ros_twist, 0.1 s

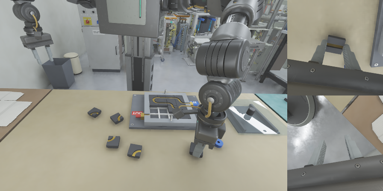R 405 -340 994, 0 0 -100, 94 -33 0, 45. L 614 422 879, 1 -1 -100, -99 10 -1, 38. Base. Camera 924 325 1265, -79 -22 -57, -28 96 2

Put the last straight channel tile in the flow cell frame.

right_twist: {linear: {x: 0.000, y: 0.000, z: 0.000}, angular: {x: 0.00, y: 0.00, z: 0.00}}
right_gripper: {position: 0.045}
left_twist: {linear: {x: 0.002, y: -0.001, z: 0.037}, angular: {x: 0.00, y: 0.00, z: 0.00}}
left_gripper: {position: 0.027}
cmd_vel: {linear: {x: 0.000, y: 0.000}, angular: {z: 0.00}}
